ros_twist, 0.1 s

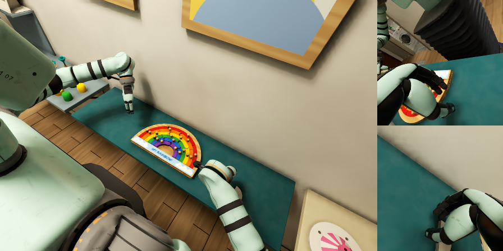R 410 -306 62, 1 -1 -100, 92 -40 1, 26, tips 13 20 105, 20 59 106, 5 59 105. L 462 213 100, 0 0 -100, 64 77 0, 26, tips 13 -20 104, 20 -58 106, 6 -59 105. Base. Camera 70 -300 707, 58 29 -76, 53 -85 8

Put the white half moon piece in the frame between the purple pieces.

right_twist: {linear: {x: -0.010, y: -0.197, z: -0.048}, angular: {x: 0.03, y: 0.05, z: -0.09}}
right_gripper: {position: 0.026}
right_thumb: {thumb_x: 0.000, thumb_y: 0.000, thumb_z: 0.000}
right_index: {index_x: 0.000, index_y: 0.000, index_z: 0.000}
right_middle: {middle_x: 0.000, middle_y: 0.000, middle_z: 0.000}
left_twist: {linear: {x: 0.000, y: 0.000, z: 0.000}, angular: {x: 0.00, y: 0.00, z: 0.00}}
left_gripper: {position: 0.026}
left_thumb: {thumb_x: 0.000, thumb_y: 0.000, thumb_z: 0.000}
left_index: {index_x: 0.000, index_y: 0.000, index_z: 0.000}
left_middle: {middle_x: 0.000, middle_y: 0.000, middle_z: 0.000}
cmd_vel: {linear: {x: 0.000, y: 0.000}, angular: {z: 0.00}}
